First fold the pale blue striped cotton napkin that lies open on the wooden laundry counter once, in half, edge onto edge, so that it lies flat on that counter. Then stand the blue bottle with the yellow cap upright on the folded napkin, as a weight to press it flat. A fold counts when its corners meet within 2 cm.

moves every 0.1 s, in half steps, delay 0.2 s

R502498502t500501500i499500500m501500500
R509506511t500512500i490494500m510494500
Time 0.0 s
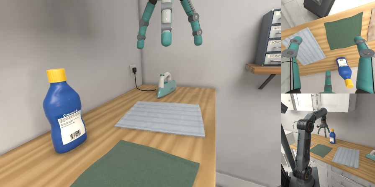C517 R515496334500600500405500469142t500418647i571541647m429541647e588447309

R518518529500504500500
R533534553500506500500t500510499i491495499m509495499
R545548576500508500500t500507499i491495499m509495499
R552558592500510500500t500506500i490494500m510495500
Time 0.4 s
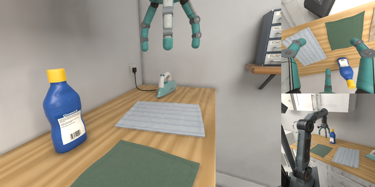C517 R517498337500600500405500470125t500429647i561535647m439535647e589447309

R557564600500510500500t500505500i490494500m510494500
R559566601500510500500t500506500i489494500m511494500
R559568601502510500500t500507500i490494500m510494500
R559568601502512500500t500508500i490494500m510494500
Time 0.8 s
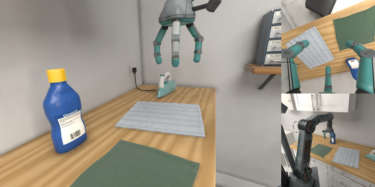C517 R526509353500600499403500476102t500437647i550529647m450529647e593447313

R559566601502512500500t500509500i490494500m510494500
R559566601502510500500t500509500i490494500m510494500
R559566601502510500500t500509500i490494500m510494500
R559566601502510500500t500511500i490494500m510494500
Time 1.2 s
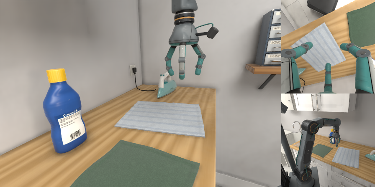C517 R536521372500600499402500483077t500447646i538522647m462522647e594447320

R559568601500512500500t500512500i494497500m509495500
R559568601500512500500t500512500i495498500m504497500
R557568602502510500500t500512500i496498500m503498500
R557566602502510500500t500503499i495497498m505497498
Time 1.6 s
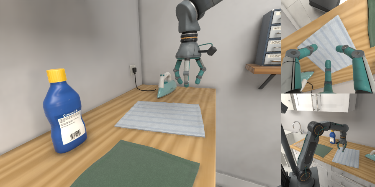C517 R546534390500600499401500489051t500461647i527516647m474515647e594451330

R557566602502510500500t500509497i485491494m515491494
R559566601502512500500t500504499i496497499m504498499
R559568599502512500500t500510498i492495497m508495497
R556572596502510500500t500498501i504503502m495503502
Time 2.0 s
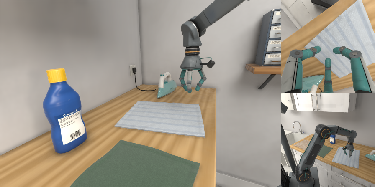C517 R556546409500600499400500496029t500472645i518510643m483510644e594457343

R552576590502510500500t500498502i507504503m492505503
R542574575502508500500
R533564555502508500500t500499501
R519544533
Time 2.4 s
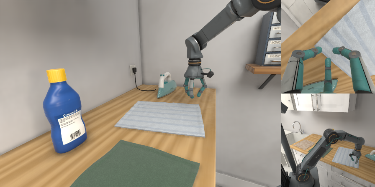C517 R566560426500600499400500503035t500472646i521512646m479512646e594466358

hold
R502504504
hold
hold
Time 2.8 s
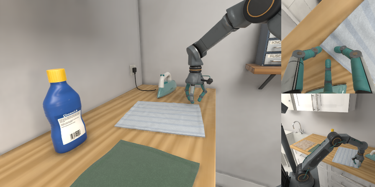C517 R569567432500600500400500505039t500472647i524514647m476514647e595473365

R502498498
hold
R502500498
R500506500
R500510500
R500512500
R500510500
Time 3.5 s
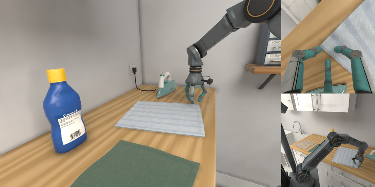C517 R569568432500600500400500505039t500472647i524514647m476514647e595473365

R500510500
R500512500
R500512500
R502512500
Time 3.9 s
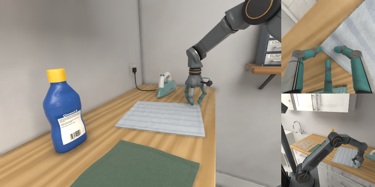C517 R569570432500600500400500505039t500472647i524514647m476514647e595474366

R502510500
R502510498
R502512498
R502498500i501501500
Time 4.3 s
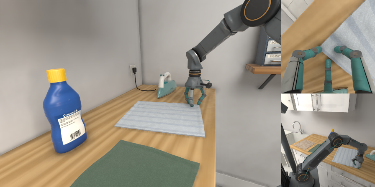C517 R568572432500600500400500505039t500472646i524514647m476514647e594475367

hold
hold
Ri501500501
hold
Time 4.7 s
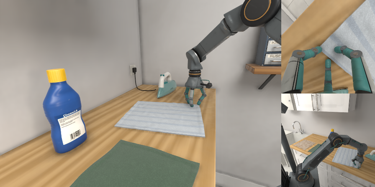C517 R569572432500600500400500505040t500472646i524514646m476514647e594475367

hold
R500500496t500504500i496498500m504497500
R495502492
R495502488502500502500t500505500i496497500m505497500
R495502490t500504500i496498500m505498500
R495502490t500504501i497498501m505498500
R495504492t500504501i497498501m505497500
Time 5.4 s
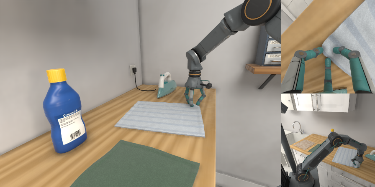C517 R568572431500600500400500505029t500477646i519511646m480511647e594474366

R495504492t500505500i497498501m505497500
R497504492t500506500i496498501m505497500
R497504492t500505500i496498501m505497500
R497504492t500505500i496498500m505497499
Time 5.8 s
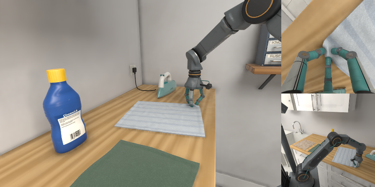C517 R567572430500600501400500505018t500483647i515508646m485508647e594473365

R497504492t500505500i496498500m505497499
R497504492t500505500i496498500m505497499
R497504492t500501500i496498500m505497500
Rt500500499i495497500m506497499
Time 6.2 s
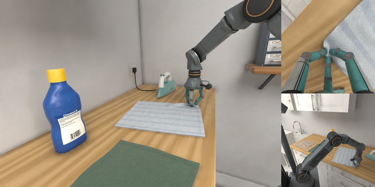C517 R566572429499600501400499505008t500488647i510506647m489506647e593473364

Rt500502499i498499499m503498498
Rt500512495i488493493m514493492
Rt500521489i478488484m524487483
Rt500526484i471484476m531483475
R500504498
